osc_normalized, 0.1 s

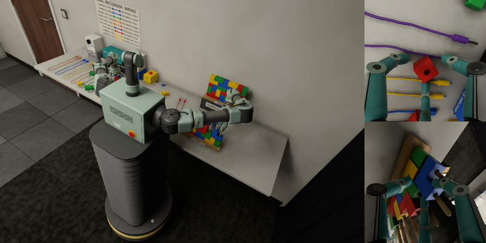R 395 -364 137, -56 1 -83, -83 0 56, 42, tips 0 -37 147, 22 10 148, -23 11 149. L 536 675 20, 16 16 -97, 70 68 22, 68, tips 0 42 146, 36 -21 147, -37 -21 146. Base. Camera -575 -573 1069, 65 32 -69, 52 -85 10

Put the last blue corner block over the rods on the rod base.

[0.000, 0.000, 0.000, 0.000, 0.000, 0.000, 0.62, 0.000, 0.000, 0.000, 0.091, 0.013, 0.032, -0.093, 0.016, 0.028, 0.000, 0.000, 0.000, 0.000, 0.000, 0.000, 0.05, 0.000, 0.000, 0.000, 0.000, 0.000, 0.000, 0.000, 0.000, 0.000, 0.000, 0.000, 0.000]
